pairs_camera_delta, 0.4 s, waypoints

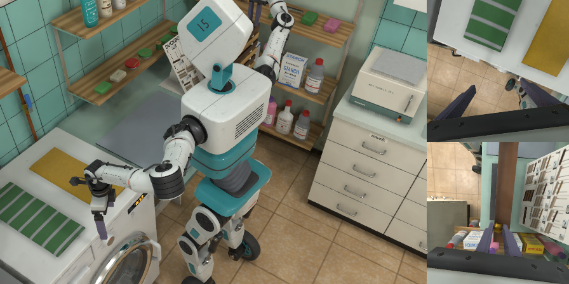R 199 -599 2176, -4 71 71, -81 -44 39, 26. L -378 277 1550, -5 71 70, -1 -70 71, 128. Base. Camera 2254, 5 -71 -71

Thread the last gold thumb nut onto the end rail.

R: position x=+0 y=+1 z=+1 grip=-26 | base forward=+0 left=+0 turn_left=+0.0
